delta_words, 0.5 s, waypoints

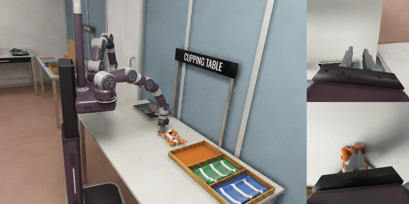R 118 871 1614, 0 100 0, 34 0 94, 2. L -324 672 2018, 0 100 1, -28 0 96, 31. Base. Camera 885, 2 36 93, 100 -6 0

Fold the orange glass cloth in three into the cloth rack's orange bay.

R left 1 up 33 near 5 tipaway 0 close 2 L right 32 up 2 near 10 tipaway 5 cw 1 tipright 1 open 4
